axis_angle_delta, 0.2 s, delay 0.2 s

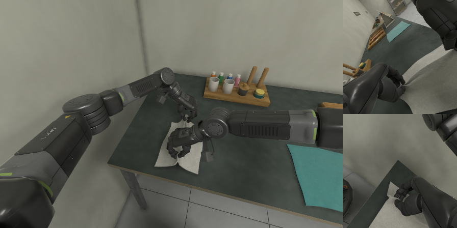R 391 76 72, 0 2 -100, -1 100 2, 0, tips 17 41 122, 24 56 125, 7 55 124, -10 43 56, -22 42 51. L 581 78 72, 0 -2 -100, -1 100 -2, 1, tips 16 -40 123, 24 -56 126, 6 -54 124, -10 -43 56, -22 -42 51. Base. Head 14 43. Camera 91 21 595, 68 18 -71, 25 -97 -1

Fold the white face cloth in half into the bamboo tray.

right position: -0.1 0.1 3.9; rotation: -0.29 0.90 0.32 0.1; thumb: 0.1 2.1 -1.0; index: -0.3 -1.3 -0.6; middle: -0.2 -1.2 -0.6; ring: -0.1 0.0 0.0; little: 0.1 0.0 0.0
left position: 0.0 -0.1 3.8; rotation: -0.76 0.03 -0.65 0.1; gripper: 0.0; thumb: 0.2 -2.3 -1.0; index: -0.3 1.6 -0.6; middle: 0.0 1.2 -0.6; ring: -0.1 0.0 0.0; little: 0.1 0.1 0.1
base: 0.0 0.0 0.0
head: -0.2 0.0
